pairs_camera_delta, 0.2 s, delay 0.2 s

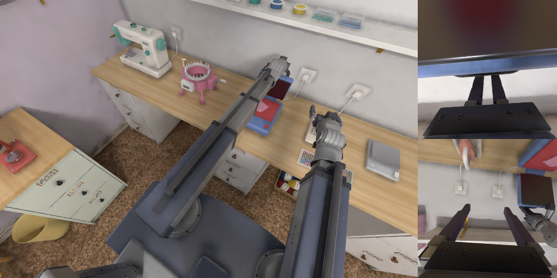R 487 -117 707, 43 -51 75, -89 -39 24, 80. L 408 -416 909, 48 -45 75, -85 -44 28, 14. Camera 800, 0 -53 -85

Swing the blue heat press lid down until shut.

R: position x=-1 y=+1 z=-1 rotation rx=-0.1 ry=+0.0 rz=+0.0 | L: position x=-34 y=+46 z=-32 rotation rx=+0.1 ry=+0.3 rz=-0.2
